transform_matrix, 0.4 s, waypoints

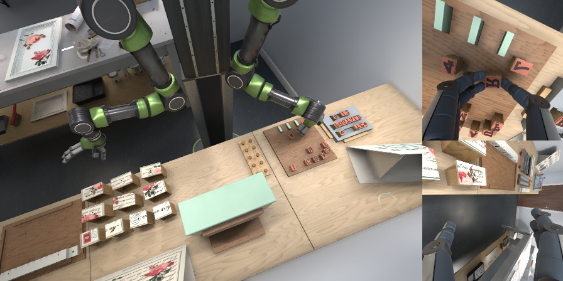R 217 -595 1082, 26 -72 -65, 22 -61 76, 126, tips 0 -75 146, 12 74 147, -12 74 147. L 179 458 892, 2 -3 -100, -46 89 -4, 24, tips 0 21 145, 12 -20 146, -12 -19 146. Base. Camera 611 -22 1799, -46 -2 -89, 15 98 -10
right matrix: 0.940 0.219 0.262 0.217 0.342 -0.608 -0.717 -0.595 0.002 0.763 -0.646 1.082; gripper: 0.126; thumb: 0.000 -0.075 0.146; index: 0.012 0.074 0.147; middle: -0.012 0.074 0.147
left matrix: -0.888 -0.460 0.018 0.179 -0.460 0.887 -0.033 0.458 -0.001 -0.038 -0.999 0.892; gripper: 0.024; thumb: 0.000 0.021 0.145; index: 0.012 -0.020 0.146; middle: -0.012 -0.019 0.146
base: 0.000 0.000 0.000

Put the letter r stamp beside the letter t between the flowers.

right matrix: 0.940 0.219 0.262 0.217 0.342 -0.608 -0.716 -0.595 0.002 0.763 -0.647 1.082
left matrix: -0.888 -0.460 0.018 0.179 -0.460 0.887 -0.033 0.457 -0.001 -0.038 -0.999 0.916; gripper: 0.009; thumb: 0.000 0.013 0.143; index: 0.012 -0.014 0.144; middle: -0.012 -0.013 0.144
